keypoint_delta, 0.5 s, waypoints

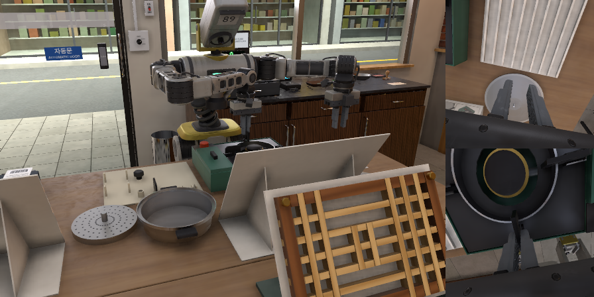R 84 445 1330, 0 100 0, -95 0 -31, 6. L 410 390 1236, 0 100 1, 95 0 30, 24. Base. Camera 564, 0 36 93, 100 1 0

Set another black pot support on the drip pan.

R501506499494501500502500503 L500500500
